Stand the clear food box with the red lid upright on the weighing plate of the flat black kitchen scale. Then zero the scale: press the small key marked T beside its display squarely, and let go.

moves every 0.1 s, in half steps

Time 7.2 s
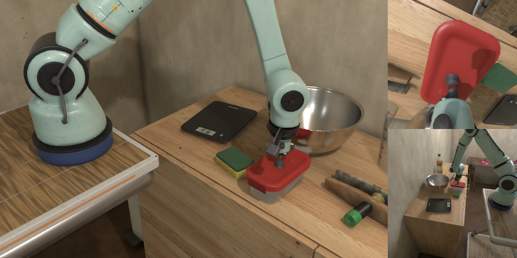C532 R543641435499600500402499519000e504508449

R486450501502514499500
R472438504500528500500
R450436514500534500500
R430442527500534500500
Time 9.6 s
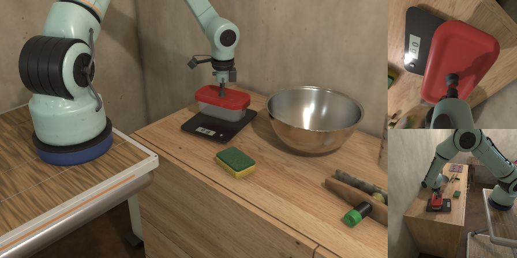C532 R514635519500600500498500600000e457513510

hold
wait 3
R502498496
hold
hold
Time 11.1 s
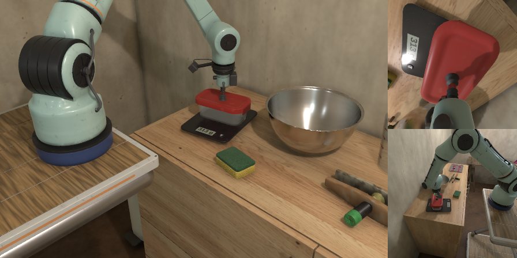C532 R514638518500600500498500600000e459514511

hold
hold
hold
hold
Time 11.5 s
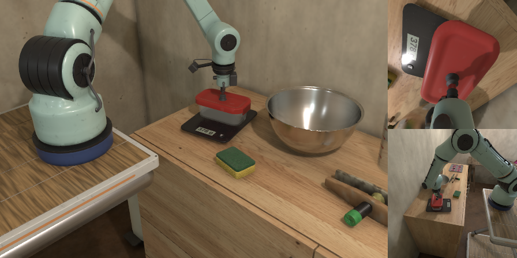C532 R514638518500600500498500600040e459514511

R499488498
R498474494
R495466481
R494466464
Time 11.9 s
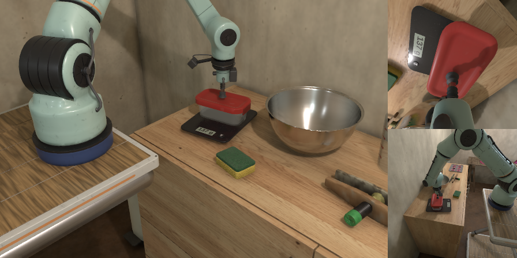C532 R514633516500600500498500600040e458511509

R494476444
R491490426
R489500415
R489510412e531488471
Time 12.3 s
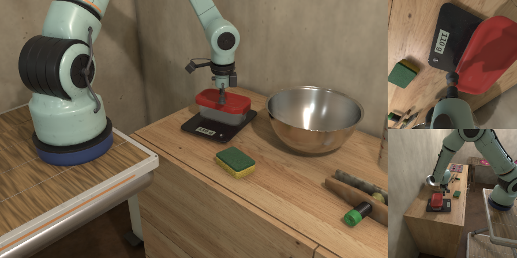C532 R512632499500600500498500600040e461505501

R491536426e546510484
R492562448
R495572471
R497566490
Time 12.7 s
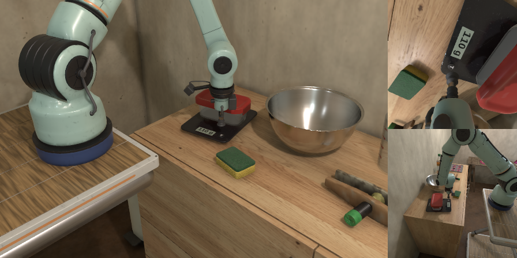C532 R511645490500600500498500600040e473510499

R498556497
R499546498
R500532500
R500522500
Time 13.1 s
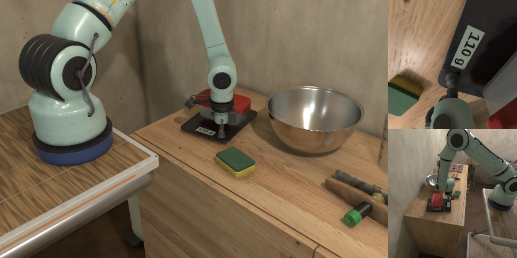C532 R511654490500600500498500600040e480518500

R497510500
R497504500
hold
hold
R499484498
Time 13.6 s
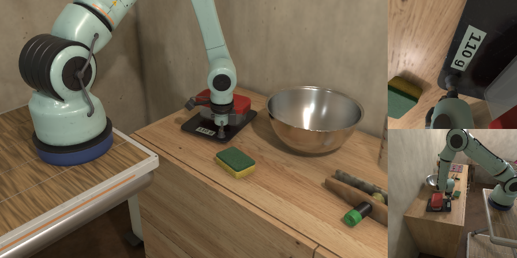C532 R511655490500600500498500600040e481519500

R499466498
R496446498
R492428496
R481414489
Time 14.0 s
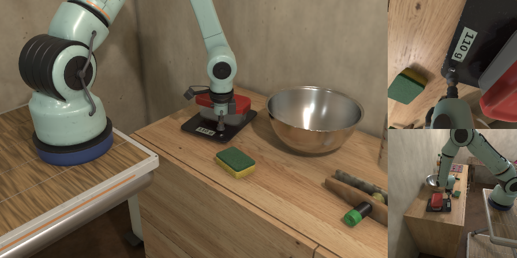C532 R511645489500600500498500600040e474510499

R472410481
R467422477
R467440480
R472458484
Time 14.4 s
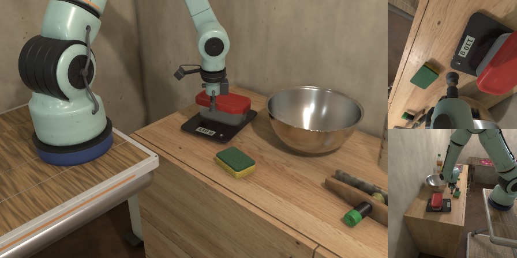C532 R505628485500600500498500600040e461497492

R479472486
R488486491
hold
hold
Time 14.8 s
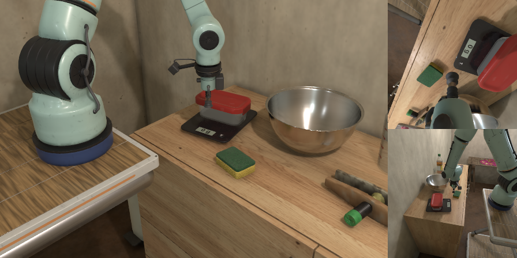C532 R502624483500600500498500600040e458493490

hold
hold
R497498500
hold
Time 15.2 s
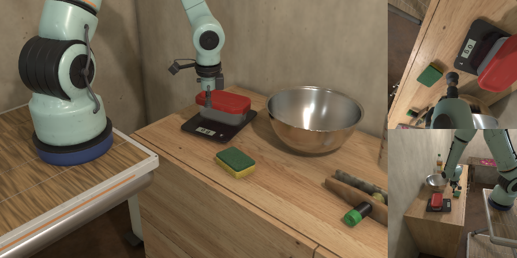C532 R502625483500600500498500600040e458494490

hold
hold
hold
hold
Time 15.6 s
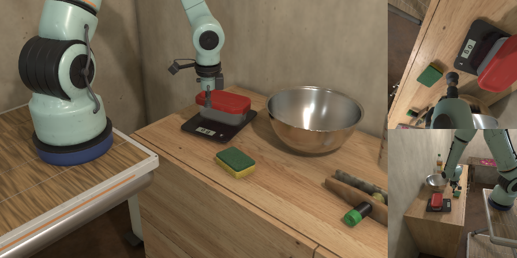C532 R502625484500600500498500600040e458494490

done
